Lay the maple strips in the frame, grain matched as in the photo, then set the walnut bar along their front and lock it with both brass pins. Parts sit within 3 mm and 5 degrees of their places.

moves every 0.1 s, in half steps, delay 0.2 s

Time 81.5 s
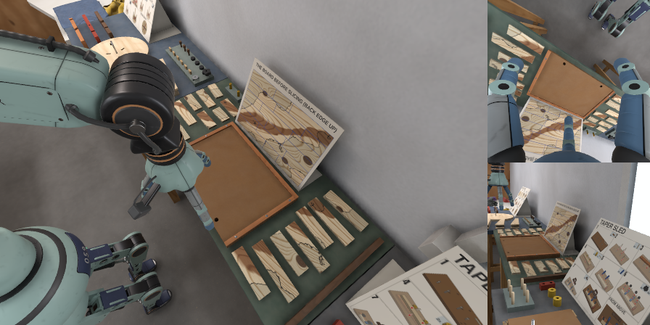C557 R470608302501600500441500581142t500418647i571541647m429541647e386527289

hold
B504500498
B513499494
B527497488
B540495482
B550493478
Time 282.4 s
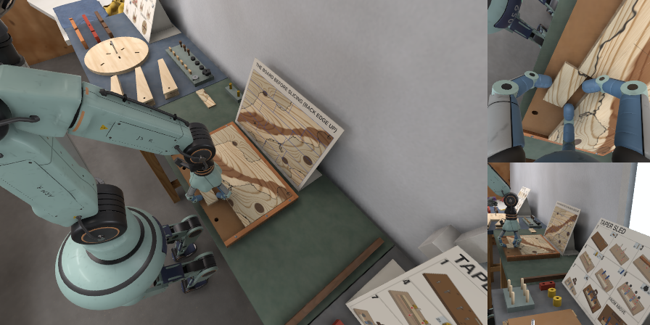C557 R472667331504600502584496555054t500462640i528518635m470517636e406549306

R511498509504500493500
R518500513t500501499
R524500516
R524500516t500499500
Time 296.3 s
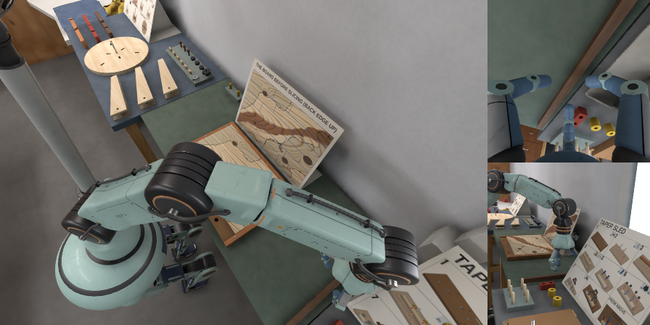C557 R561665266502600497557496418058t500463639i532518638m469519638e479585292

hold
hold
hold
hold
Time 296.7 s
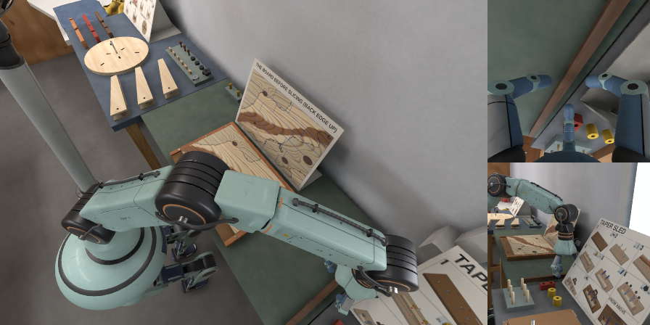C557 R562668266503600497557495418058t500463639i532518638m469519638e479585292

R499506501503500503500t500505495i496498494m504497494
R500510503506500506500t500505493
R501514501t500505494i496498495m504497495
R500516500i496498499m503498499
R499518501t500501500i497498500
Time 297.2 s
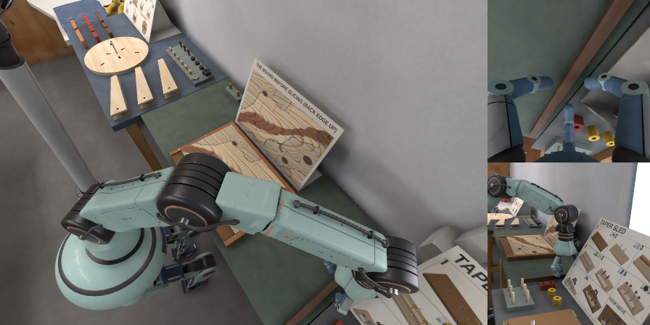C557 R562669266501600499557499418049t500467634i528516633m472516633e481587291

R499516501
R500512500t500500502i497498498m504498498
R500508500t500507498i489493494m512493494
R500504500t500501500i497498499m503498499
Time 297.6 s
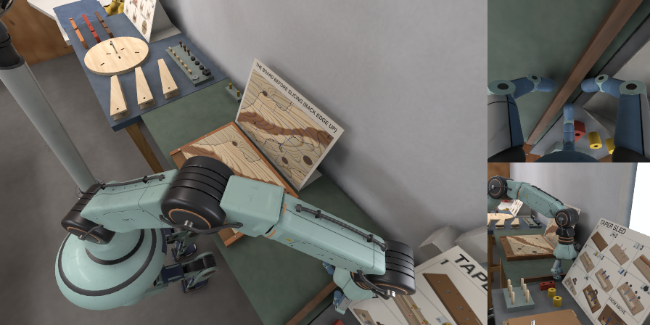C557 R562673266501600499557499418044t500469633i525515633m475515633e481588291

Rt500507496i492495496m508495496
Rt500499500i506504503m494503503
hold
Rt500504501i499500503m501499503
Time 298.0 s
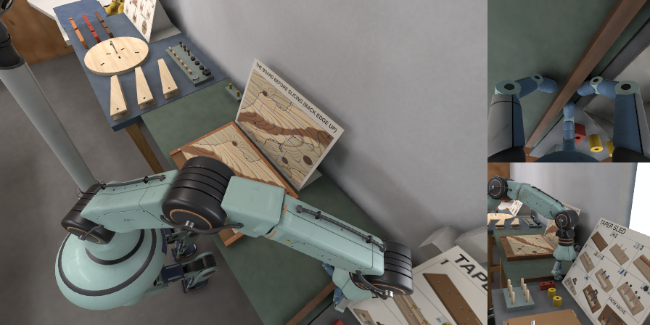C557 R562673266501600499557499418029t500473631i518510629m482510629e481588291

Rt500510501i494497502m506497502
Rt500503499i497498499m503498499
Rt500504500i497498500m503498500
Rt500498500i496497500m504497500
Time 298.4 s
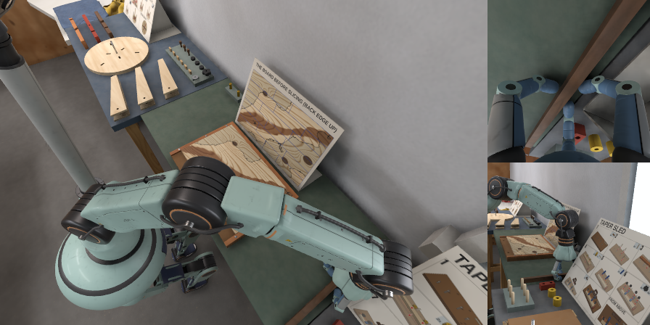C557 R562673266501600499557499418026t500479632i518511633m482510633e481588291

Rt500501500i497498499m503498499
Rt500502498i495497497m505497497
Rt500503498
Rt500505498i496498498m504498498
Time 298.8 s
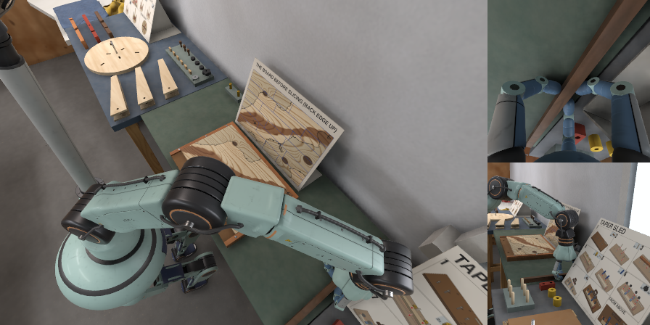C557 R562673266501600499557499418022t500478632i515509632m485509632e481588291

Rt500504499i498498499
Rt500504499m502498499
Rt500504499i498497500m502497499
Rt500505498
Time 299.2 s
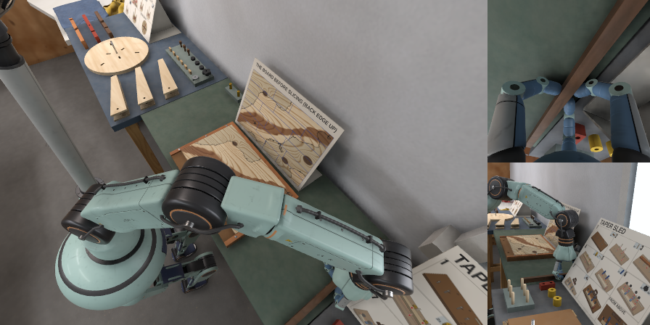C557 R562674266501600499557499418018t500480632i513509631m488509631e481588291

Rm502496499
hold
R500498500
R500496500
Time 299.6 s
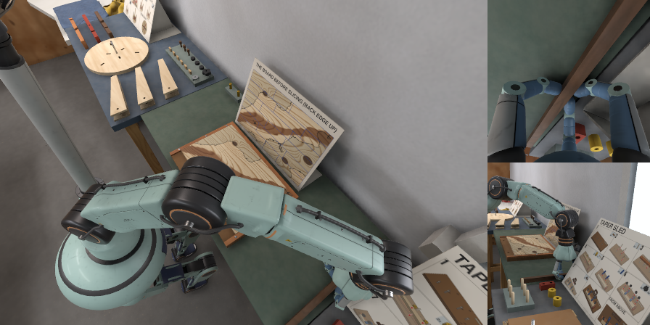C557 R562673266501600499557499418017t500480632i512509632m488508631e481588291

R500492500
R500488500
R500482500
R500478500i499496498m501496498
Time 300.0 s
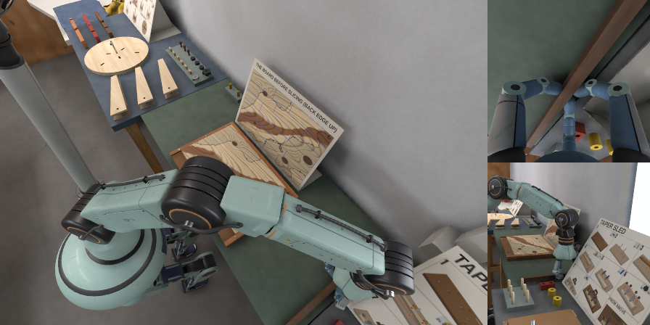C557 R562672266501600499557499418017t500480632i512508632m488508632e481588292

R500474500
R500476500
R500486500
hold
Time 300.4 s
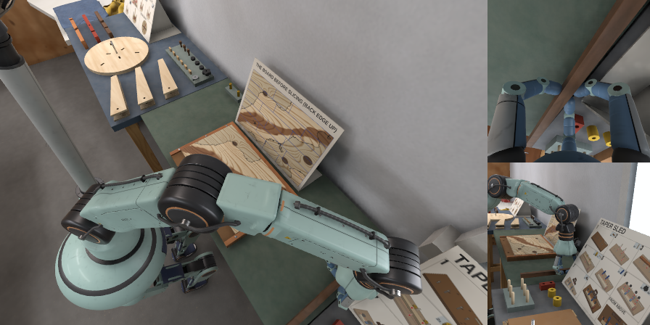C557 R562667266501600499557499418017t500480632i512508632m488508632e480587292

hold
hold
R497488503
R490476507
R466470522
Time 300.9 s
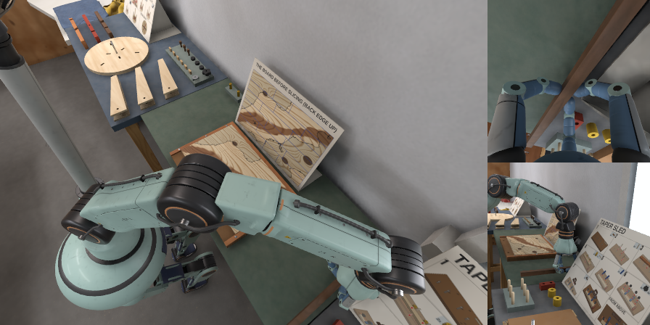C557 R562665266501600499557499418017t500480632i512508632m488508632e480586292

R438472539501496501500i500496498m500496499
R414480557501482501500
R399492565500468500500
R396498568499452501500
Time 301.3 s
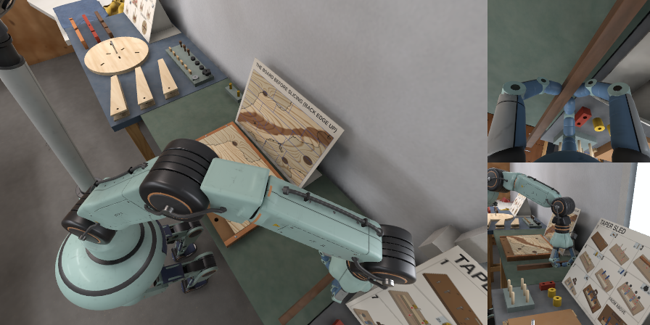C557 R553660272501600499559499420017t500480632i512508631m488508632e469574298

R398500570500442503500
R399500571500436503500
R399498568500436503500
R399498568498436504500
